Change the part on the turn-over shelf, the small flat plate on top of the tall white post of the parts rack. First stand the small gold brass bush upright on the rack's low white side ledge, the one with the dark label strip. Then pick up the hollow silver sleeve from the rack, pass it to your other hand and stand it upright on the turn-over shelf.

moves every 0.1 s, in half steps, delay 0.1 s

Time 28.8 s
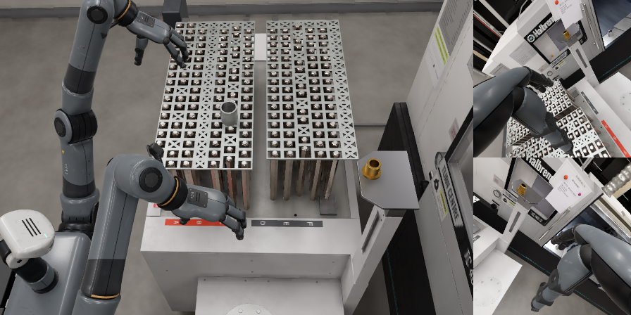C555 R478715361501600500600499497096t517487622i529606624m506607625r482607621e418727304 L442705473500600501400500504096t517513622i529394623m506393625r482393621e383732444

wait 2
Lr501511502
Lr504542495
Lr505563468
Lr504553450
Lr501525456
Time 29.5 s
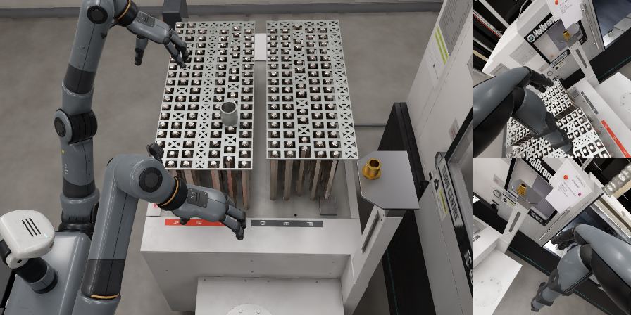C555 R478715361501600500600499497096t517487622i529606624m506607625r482607621e418727304 L442705473500600501400500504096t517513622i529394623m506393625r486435615e383732444

Lr500505477
Lr500501493
Lr500500495
R500494500 L500494500r500499496e500496500
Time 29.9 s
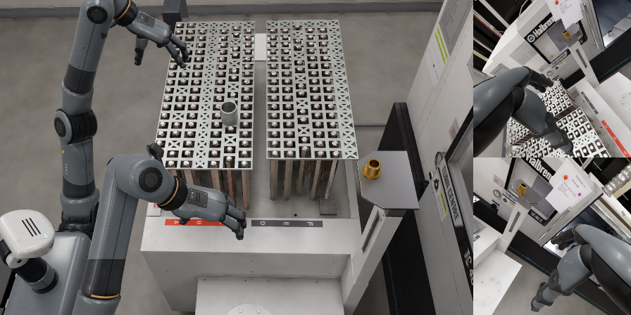C555 R478715361501600500600499497096t517487622i529606624m506607625r482607621e418727304 L442705473500600501400500504096t517513622i529394623m506393625r487461571e383732444

R500482500e500482500 L500482500e500482500
R498468499e501468498 L500466500e500466500
R498454499e499458504 L498454499e512456489
R499446497e495456513 L499446497e514454490
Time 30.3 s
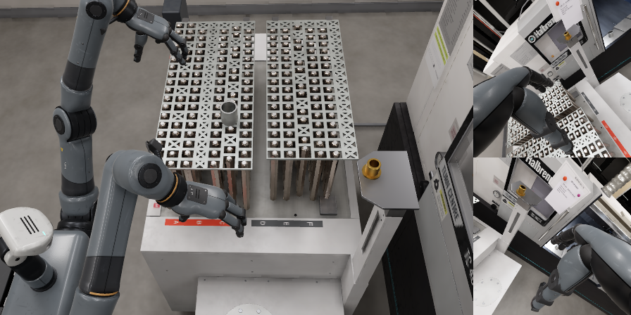C555 R478711362501600500600499497096t517487622i529606624m506607625r482607621e418723304 L442702473500600501400500503096t517513622i529394623m506393625r487460567e383728444

R499448497e496456511 L501448498e506456496
R500454500e497456503 L499452502e500458500
R499456502e498456499 L499454502e499458502
R499460502e502458494 L499458502e499458502
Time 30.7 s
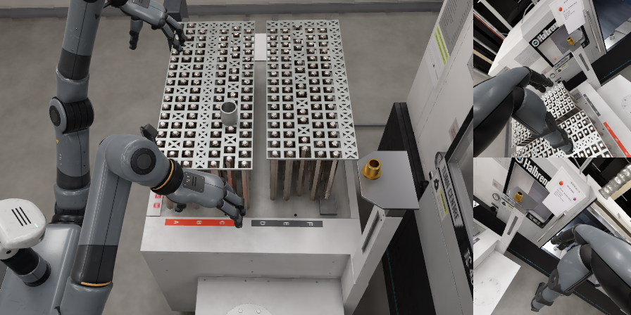C555 R478700361500600500600500496096t517487622i529606624m506607625r482607621e417713306 L442690473501600501400501503096t517513622i529394623m506393625r487460567e385717443

R500472500e505462485 L500470500e483464513
R501488498e504480489 L500486500e483482513
Le496496505
hold
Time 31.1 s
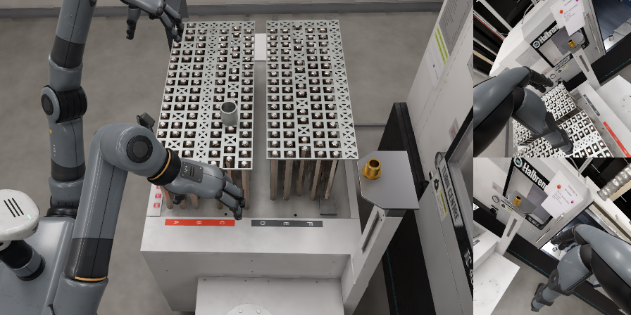C555 R478693361501600500600499497096t517487622i529606623m506607625r482607621e418706303 L441684473500600501400500504096t517513622i529394623m506393625r487460567e382710445

hold
hold
L514514496498498495500
L531534489492496491500
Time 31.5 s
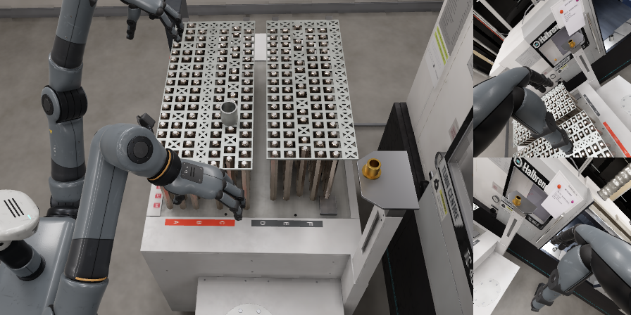C555 R478694361501600500600499497096t517487622i529606623m506607625r482607621e418706304 L442684473500600501400500504096t517513622i529394623m506393625r487460567e383710444

L544556488489494488500
L556572485486492485500
L563582481485492482500
L569584477485492482500
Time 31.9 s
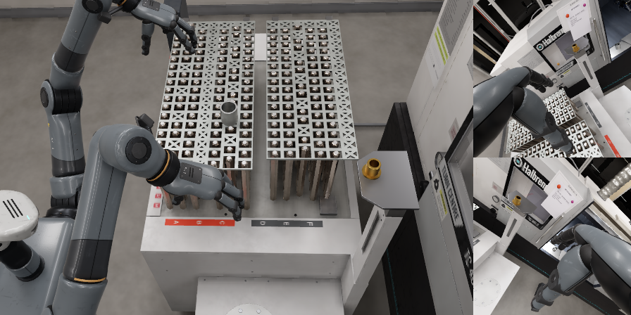C555 R477693361501600500600499497096t517487622i529606623m506607625r482607621e418706304 L451695470509599494400509498096t517513622i529394623m506393625r487460567e374723462

L574584470485492482500
L574582468485492482500
L574576468483490482500
L574570470482488483500
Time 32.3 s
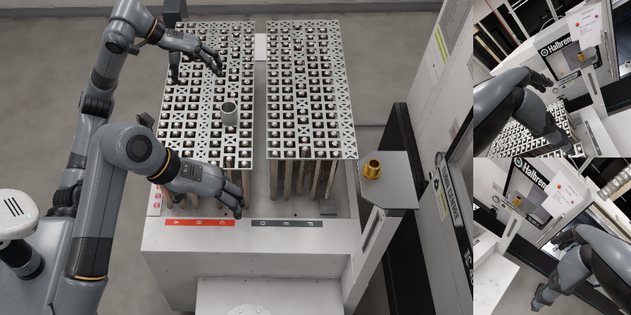C555 R478694362501600500600499497096t517487622i529606623m506607625r482607621e418706304 L466713465524596484403522489096t517513622i529394623m506393625r487460567e388752477

L574562470482486485500
L579556468479484487500e508546503
L586548466479482488500e506526500
L592540466479480488500e511508498
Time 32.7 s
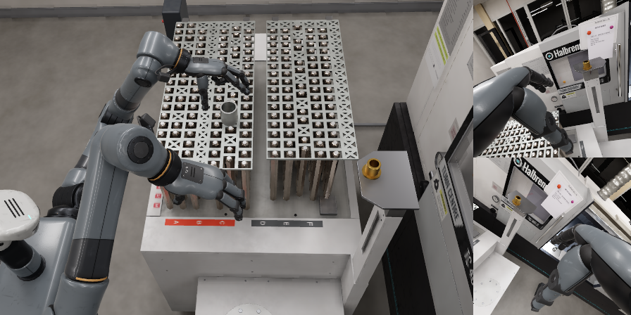C555 R478694361501600500600499496096t517487622i529606623m506607625r482607621e418706304 L482726459536590475407530477096t517513622i529394623m506393625r487460567e395768479

L598530461478478490500
L601520458477478492500t500498501i500502501m500502500
L601512458475476493500t500493502i499507501m500508500
L598504460474474495500t500489502i499511501m500512500e577494471
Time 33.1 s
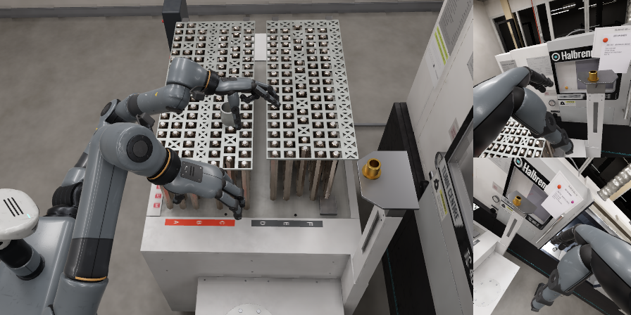C555 R478693362501600500600499497096t517487622i529606624m506607625r482607621e418706303 L503734451546582467415531458096t517513622i529394623m506393625r487460567e398765478

L598498460476474496500t500492501i499506500m500510500
L601496458476474496500t500495500i500505500m500505500
L601496458477474494500t500501500i500501500m500501500
L601498458477474494500t500494501i500505501m500504500r500500499
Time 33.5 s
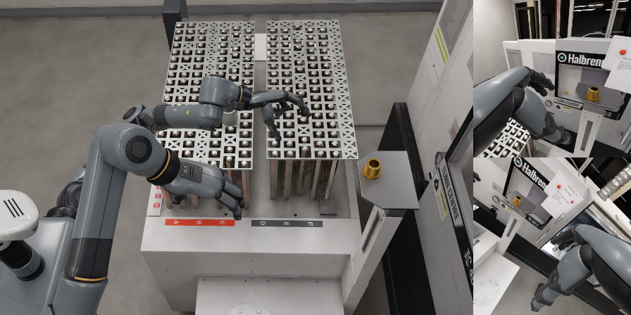C555 R478693361501600500600499497096t517487622i529606623m506607625r482607621e418706304 L528734441556573461427522436081t517502624i528404625m506405625r487460567e418765469

L599498458476474496500t500499500i500501500m500501500r500501500
L599498458476474496500t500494500i500503500m500503500r500500499
L599498458476474496500t500487501i500507501m500506500r500500497
L596502459478474497500t500501500i500499500m500499500r500499500e558466404
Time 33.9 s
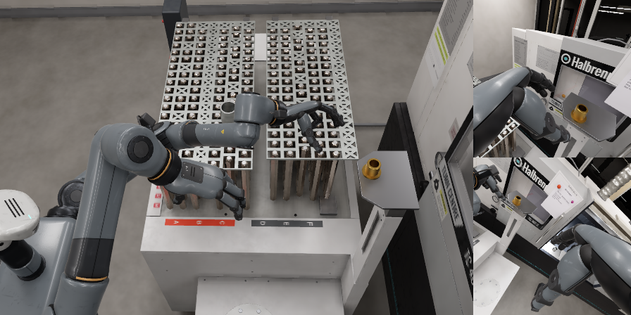C555 R478694361501600500600499496096t517487622i529606624m506607625r482607621e418706304 L548734433564565460439512422076t517500624i528407625m506407625r487460567e437764452

L587524462484480497500t500504499r500500501
L574544468491486497500
L553550480
L533540490498496499500
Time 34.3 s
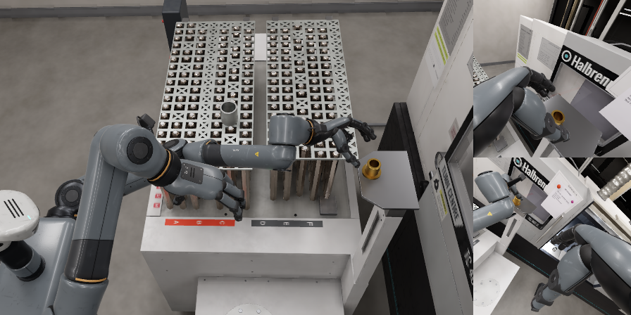C555 R478694361501600500600499497096t517487622i529606624m506607625r482607621e418706304 L570739422572558461452501412075t517499624i528407625m506407625r487460566e447760432

L515524501t500501500
L502508505
hold
hold
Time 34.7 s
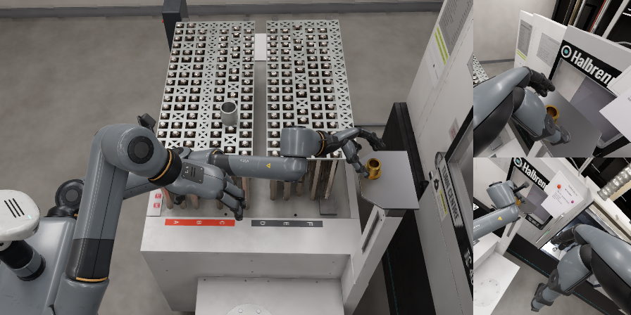C555 R478694361501600500600499497096t517487622i529606623m506607625r482607621e418706304 L575744420572557462453500412077t517501623i528407625m506406625r487460566e449761428

L502512505
L506526508t500497500i500502500m500503500
L510534508t500495500i500504500m500505500
L511536506t500495500m500505500
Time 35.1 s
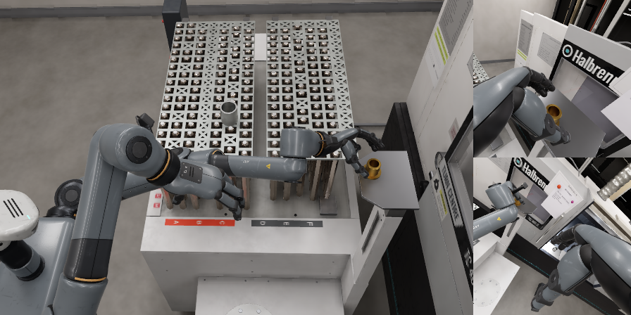C555 R478693361501600500600499497096t517487622i529606623m506607625r482607621e418706304 L575747422573557462453500412077t517500624i528407625m506407625r487460566e449762429

L508532501t500496500i500504500
L507524498t500491500i500503500m500504500r500500499
L504510495t500499500i500501500m500501500r500500501
hold
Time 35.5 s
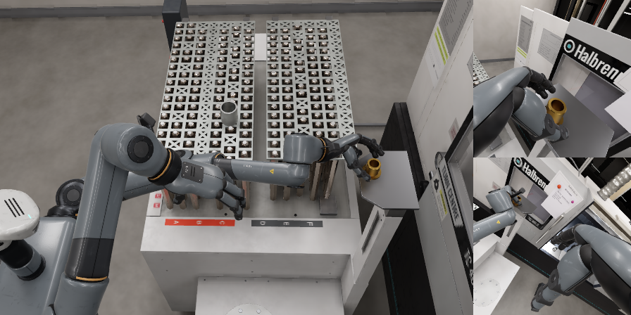C555 R478694362501600500600499497096t517487622i529606623m506607625r482607621e418706304 L577754422572557462453500412065t517494624i527412625m506412625r487460566e449765429

L499500497r500500501
hold
L499500502t500497500i500502500m500503500
Lt500495500i500504500m500505500
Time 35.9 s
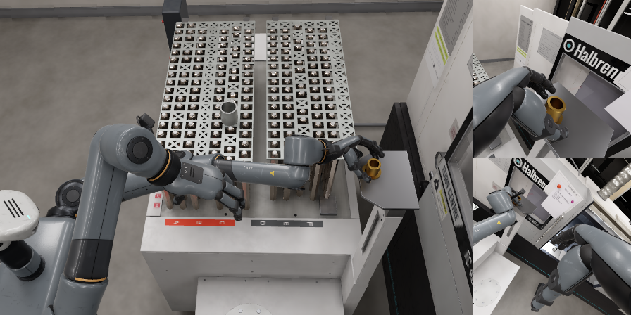C555 R478693361501600500600499497096t517487622i529606623m506607625r482607621e418706304 L578754422573557462453500412065t517494624i527412625m506412625r487460567e449766428

Lt500495500m500505500
Lt500495500i500504500m500505500
Lt500496500i500504500m500505500
Lt500496500i500504500m500505500
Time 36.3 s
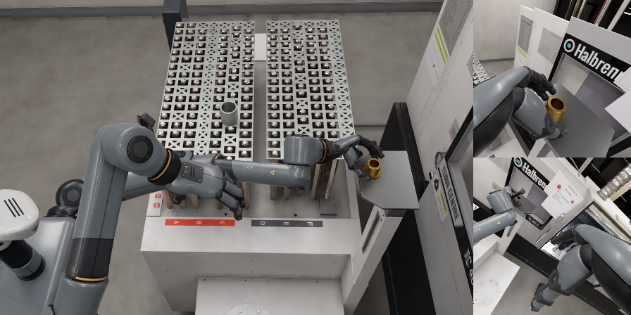C555 R478694361501600500600499497096t517487622i529606624m506607625r482607621e418706304 L578754422573557462453500412057t517490624i527415625m506417625r487460567e449766428

Lt500496500i500504500m500505500
Lt500496500i500505500m500505500
Lt500496500i500505500m500505500
Lt500496500i499505500m500505500
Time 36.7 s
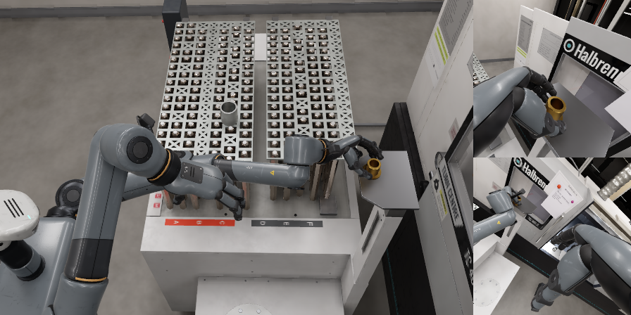C555 R478693361501600500600499497096t517487622i529606624m506607625r482607621e418706304 L578754422573557462453500412046t517485624i526421625m506424625r487460567e449766428

Lt500496500i499506500m500505500
Lt500496500i499506500m500505500
Lt500496500i499506500m500500499
Lt500501500i499506500m500499500
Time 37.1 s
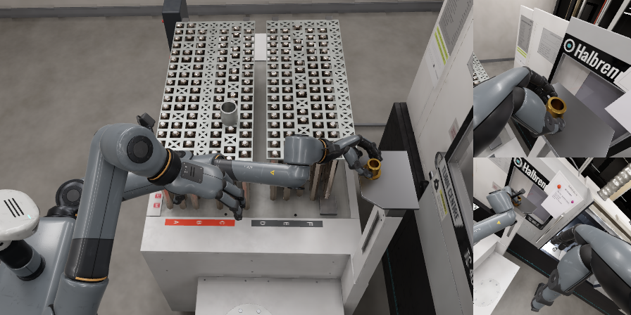C555 R478694361501600500600499497096t517487622i529606623m506607625r482607621e418706304 L578754422573557462453500412036t517481624i526428625m506429625r487460567e449766428

Li499506500
Lt500499500i500502500
Lt500493499i500503499m500503499r500500499
Lt501486498i500506498m500506498r500500497
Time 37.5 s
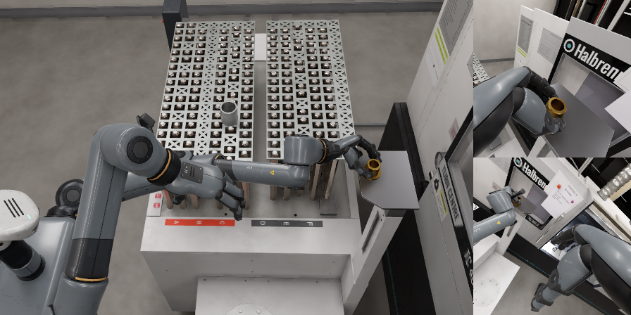C555 R478693361501600500600499497096t517487622i529606624m506607625r482607621e418706304 L578754422573557462453500412034t517481624i525433625m506428625r487460567e449766428

Lt501483496i499508497m500508497
L500496500t501484497r500500497
L497478501t501484497i499509498m500508498r500500497
L490460505r500500497
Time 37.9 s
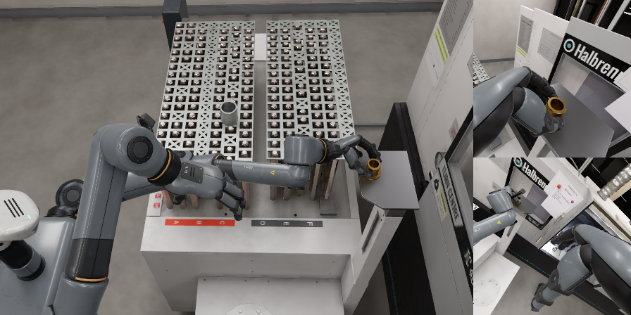C555 R478694361501600500600499497096t517487622i529606624m506607625r482607621e418706304 L578754422572558462453500411030t516478623i525433624m506430624r487460564e449765428

L459460520500496500500t503485497m500505499r500500497
L426474538500492500500e468520586
L408486553500492500500i499510497r500500497
L402496559500492500500
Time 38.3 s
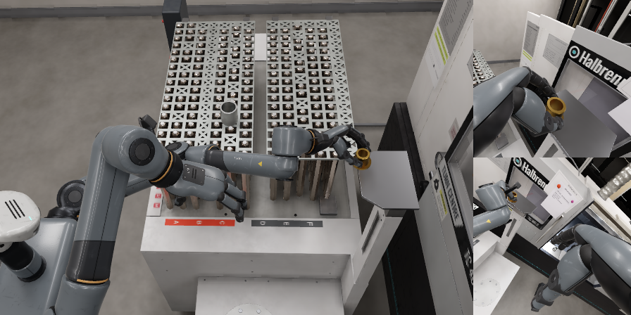C555 R478694361500600500600500496096t517487622i529606623m506607625r482607621e418706304 L567747427574557465457501410029t516478623i525433625m506432624r487460560e446766437

L402504558497492501500
L406510552497494501500t503484497r500499498
L409516549499496502500
L415520545501496503500e424514569
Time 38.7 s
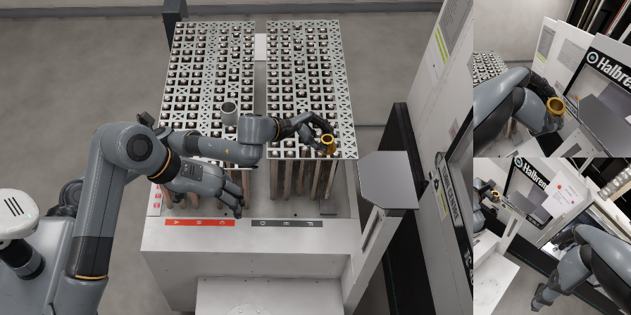C555 R478693362501600500600499497096t517487622i529606624m506607625r482607621e418706304 L546749440576557469462500407029t516478624i525433625m506432624r487459558e433773456

L431514536r500499499
L451508526500498500500
L475504512
hold
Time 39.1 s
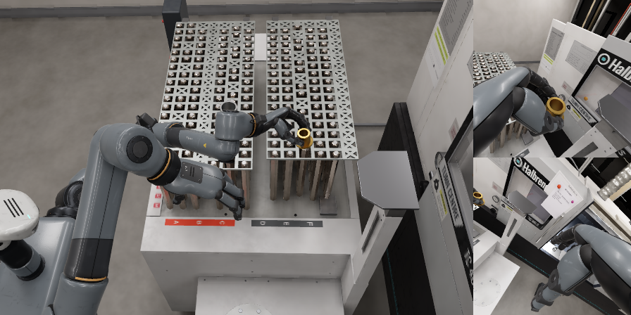C555 R477693362501600500600499497096t517487622i529606623m506607625r482607621e418706304 L533751447577557471464500407029t516478624i525433625m506432624r487458556e420776468

hold
hold
hold
Lt504484496r500499500
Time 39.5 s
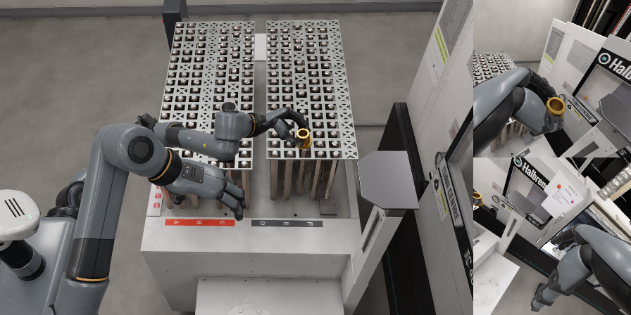C555 R478694361501600500600499496096t517487622i529606623m506607625r482607621e418706304 L534752447577557471464500407029t516478624i525433625m506432624r487458556e419776468

L492496504
hold
hold
hold
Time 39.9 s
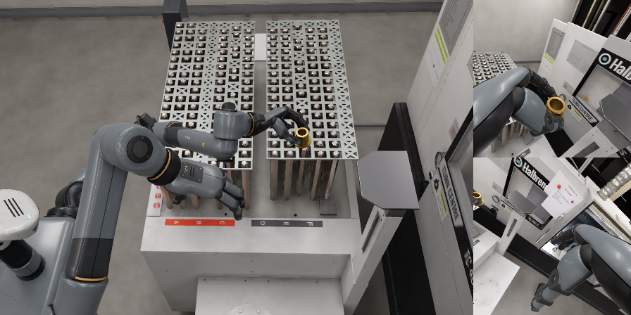C555 R478693362501600500600499497096t517487622i529606623m506607625r482607621e418706304 L533751447577557471464500407029t517478623i525433625m506432624r486457556e418776468

hold
hold
R498502499 L498500499
R496512499e500512500 L496510501e499510502
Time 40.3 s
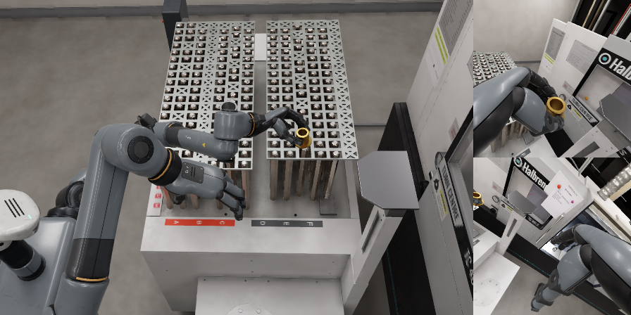C555 R478694361501600500600499497096t517487622i529606623m506607625r482607621e418706304 L533752447577557471464500407029t517478623i525433625m506432624r486457556e418776469

R496526499e497528501 L496524501e499526502
R498538499e499540502 L498540499e500538500
R500548500e504544493 L500548500e497544501
R503552499e506544489 L501550498e497544501
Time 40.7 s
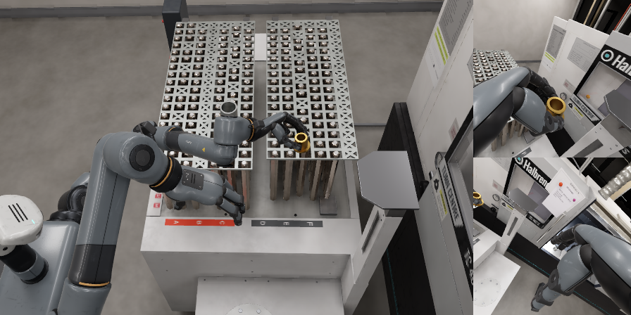C555 R478700362501600500600499497096t517487622i529606623m506607625r482607621e418711303 L532759447577557471464500407029t517478623i525433625m506432624r486457556e418781469

R501546498e502542494 L501544498e500542500
R497540497e498540499 L498538499e500540500
R496536499e499540504 L496536499e503540499
R496538501e500540500 L496538499e500540500
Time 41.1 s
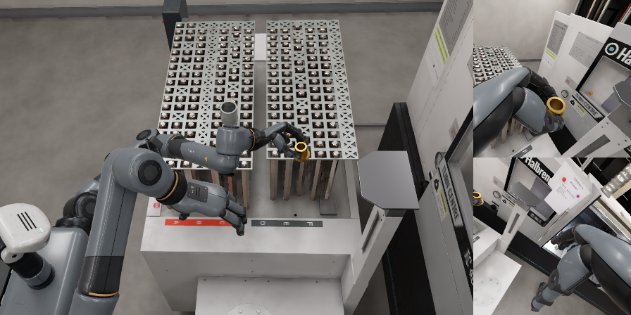C555 R478710361501600500600499497096t517487622i529606623m506607625r482607621e418721302 L533768447577557471464500407029t517478623i525433625m506432624r486457556e418791469

R497540501e501540498 L498538499e500538500
R501536498e499538502 L500536500e500538500
R501536498e499538502 L500536500e500538500
R499538497e500538500 L498536499e500538500
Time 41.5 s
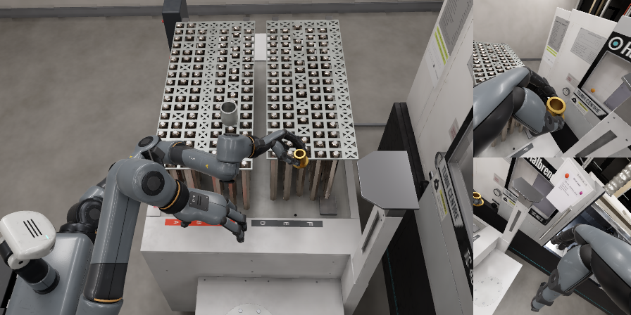C555 R478719362501600500600499497096t517487622i529606623m506607625r482607621e418730302 L533778447577557471464500407029t517478623i525433625m506432624r486457556e418800469

R496534499e499538504 L498532499e503536499
R496524499e493536514 L498522499e505532498
hold
R498502499
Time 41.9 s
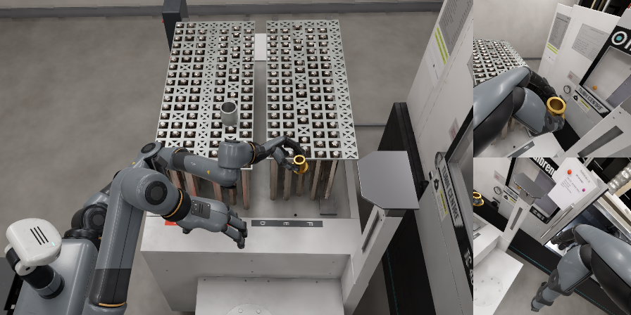C555 R478726361501600500600499497096t517487622i529606623m506607625r482607621e418738303 L533784447576557471464500407029t517478623i525433625m506432624r486457556e418808469

L496496499
hold
hold
L496522501
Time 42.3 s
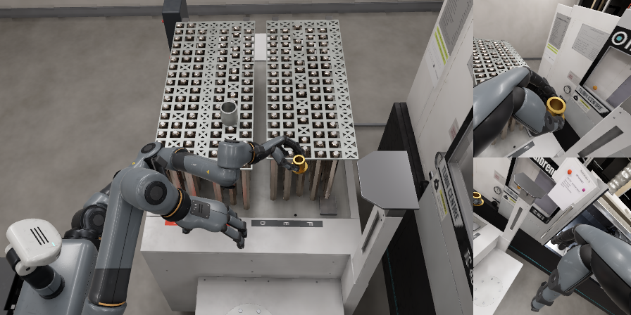C555 R478726361501600500600499497096t517487622i529606623m506607625r482607621e418738304 L533784447577557471464500407029t517478623i525433625m506432624r486457556e418808469

L493548502
L489576502499498502500
L486594504499496502500
L484604503e459536516
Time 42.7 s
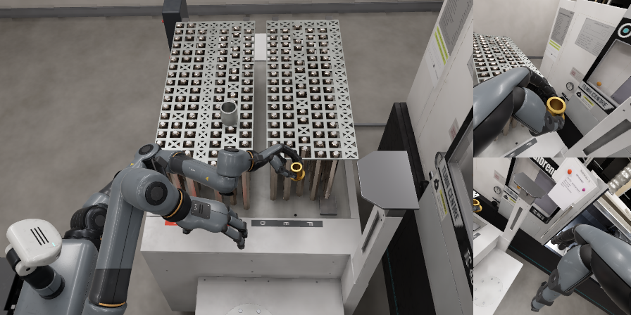C555 R478726361501600500600499497096t517487622i529606623m506607625r482607621e418738304 L531797447576558472465500406029t517478623i525433625m506432624r486457556e414812471

L485606501501498503500e459532514
L485606501501496503500e465534509
L485606501e466538505
L485606501499498502500e470538502
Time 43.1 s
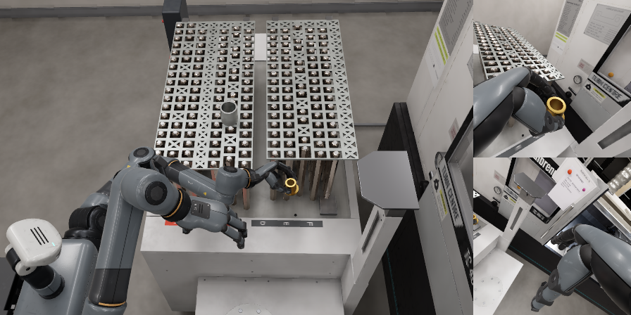C555 R478726361501600500600499497096t517487622i529606623m506607625r482607621e418738304 L528820448576559474467500405029t517478623i525433625m506432624r486457556e406820473

L485606501499498502500e473538499
L484608503500496500500e474540495
L484608503502496501500e477542492
L485606501501498503500e478542490
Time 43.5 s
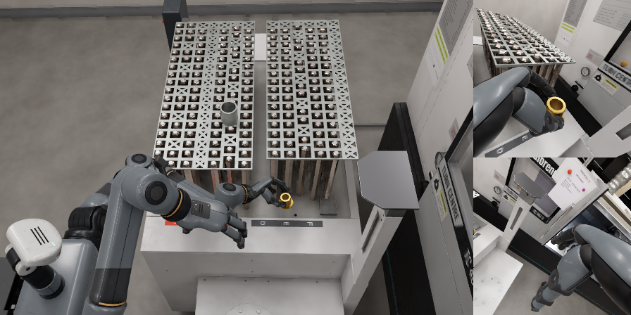C555 R478726361501600500600499497096t517487622i529606623m506607625r482607621e418738304 L525845449577559476470500405029t517478623i525433625m506432624r486457556e400829473

L483606501499498502500e481542487
L485606501500496500500e482542485
L485606501500496500500e485544482
L485606501499498502500e485548476
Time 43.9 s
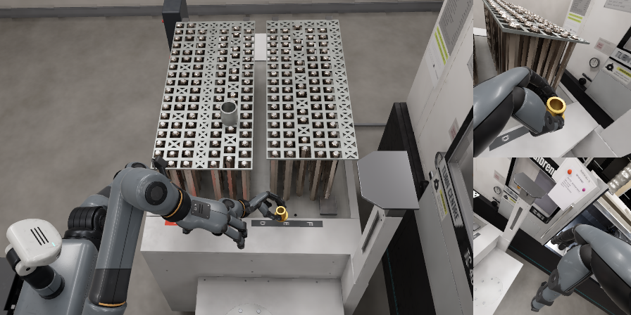C555 R478726361501600500600499497096t517487622i529606623m506607625r482607621e418738304 L522865449576560477471500404029t517478623i525433625m506432624r486457556e396838470

L485606501499498502500e481562464
L485604501502496501500e476572452
L485604501502496501500e478570446
L485600501e480564440
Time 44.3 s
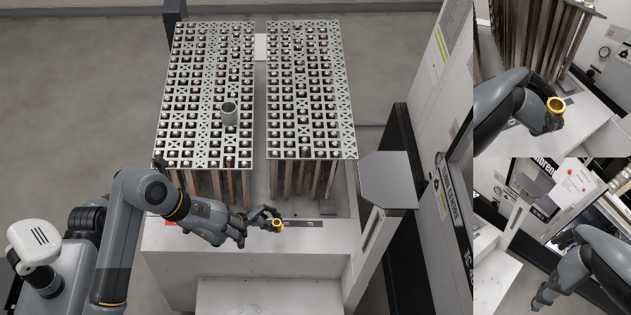C555 R478726361501600500600499497096t517487622i529606623m506607625r482607621e418738304 L519892450576561479474500404029t517478623i525433625m506432624r486457556e392851462

L487596502500498500500e483558437
L492582499e492546444
L496564499e500534451
L498544499e502524463
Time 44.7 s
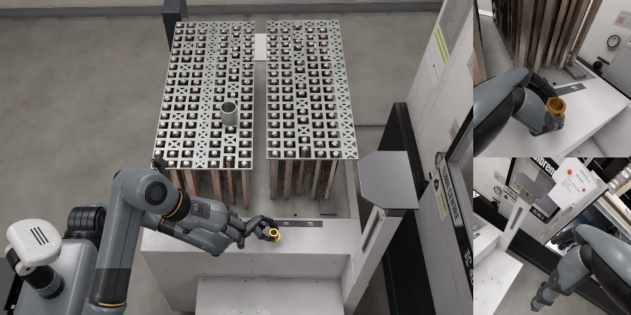C555 R478726361501600500600499497096t517487622i529606623m506607625r482607621e418738304 L517912450576562480474500403029t517478623i525433625m506432624r486457556e388864450

L498528499e502516475
L498512499
L498506499t501488498i499508498m500502500
Lt500496499i500503499m500501500
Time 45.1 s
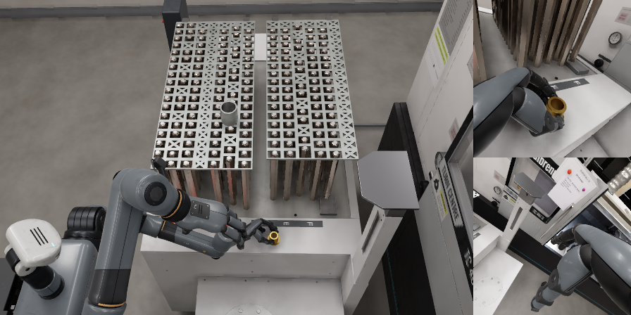C555 R478726361501600500600499497096t517487622i529606623m506607625r482607621e418738304 L516917450576561480475501403029t518478623i525433625m506432624r486457556e388867444

Lt500501500i500499500m500499500
Lt500501500i500499500m500498500
Lt500502500i500498500m500497500
Lt500502500i500498500m500497501
Lt500505500i501493500m500493501r500501502
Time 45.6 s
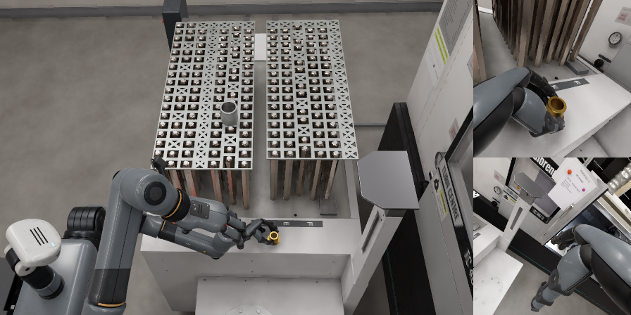C555 R478726361501600500600499497096t517487622i529606623m506607625r482607621e418738304 L516917450577561480475501403032t517480623i526431625m506431623r486457556e388867444

Lt500510500i501488500m500485502r500501505
Lt500514500i502484500m500477501r500501505
Lt500514500i501485500m500472500r500501505
Lt500509500m500485500r500501505
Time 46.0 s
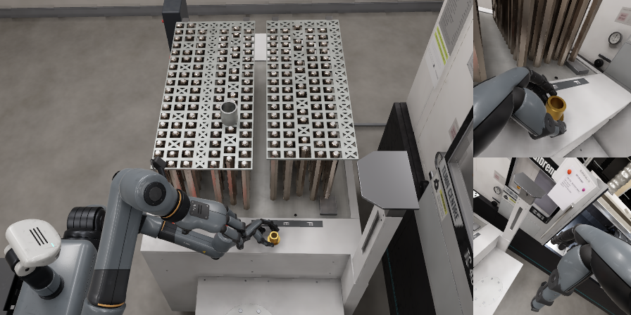C555 R477726361501600500600499497096t517487622i529606624m506607625r482607621e418738304 L516917450576561480475500403053t517489624i527419625m506419624r487458560e388868444

Lm500498500r500501504
Lm500505501r500501503
hold
Lm500503500
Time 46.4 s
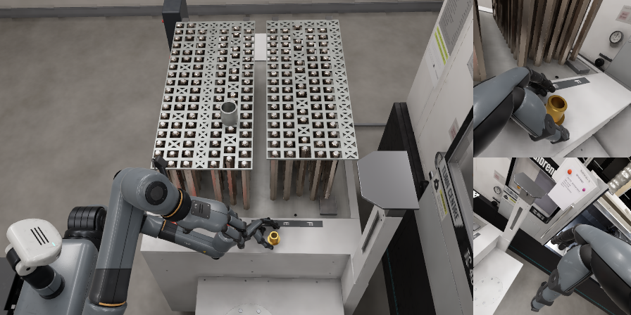C555 R478726361501600500600499497096t517487622i529606623m506607625r482607621e418738304 L516918450576562480475500403073t517498624i528409625m506406624r487459566e389867444

Lr500500501
hold
hold
hold
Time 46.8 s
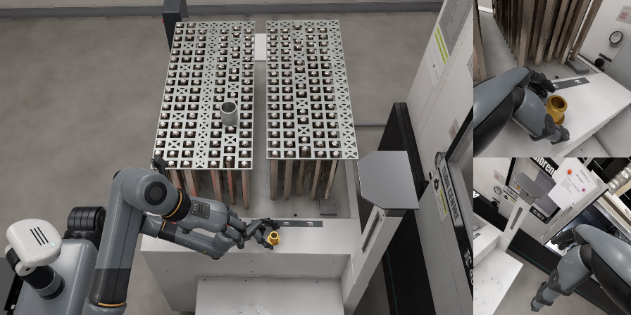C555 R478726361501600500600499497096t517487622i529606623m506607625r482607621e418738304 L516918450576562480475500403072t517498624i528409625m506409624r487460567e389867444

L500500500
L502500501
hold
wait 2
L494478500
